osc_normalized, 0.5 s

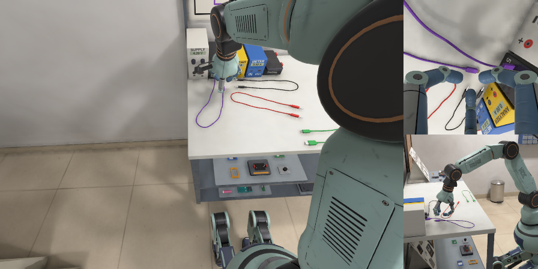R 571 92 45, 29 -8 -95, 92 -26 30, 28, tips 0 -22 133, 19 11 132, -19 11 132. Base. Camera 74 205 451, 55 -4 -84, -7 -100 0

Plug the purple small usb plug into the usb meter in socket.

[-0.005, -0.004, -0.017, -0.004, 0.012, -0.012, 0.62, 0.000, 0.028, 0.017, 0.000, 0.000, 0.000, 0.000, 0.000, 0.000, 0.000, 0.000, 0.000]
